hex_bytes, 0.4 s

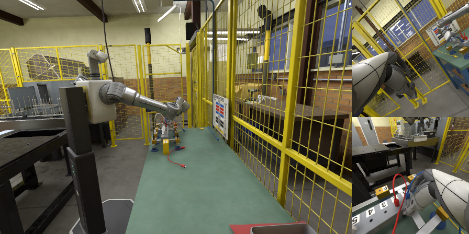R -101 416 1564, -43 82 -39, -69 -1 73, 13, tips 16 30 122, 18 72 124, 7 47 80, -11 44 71. L -486 256 1960, 48 88 2, -88 48 -4, 13, tips 16 -30 122, 18 -71 123, 7 -47 81, -11 -44 72. Base. Camera 1369, -1 22 98, 100 4 0

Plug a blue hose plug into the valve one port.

93A80F4AA800800800C887F27B17F97F68647FB800800800800800800800800800800800800E15800800800800800800800800800800800800800800800
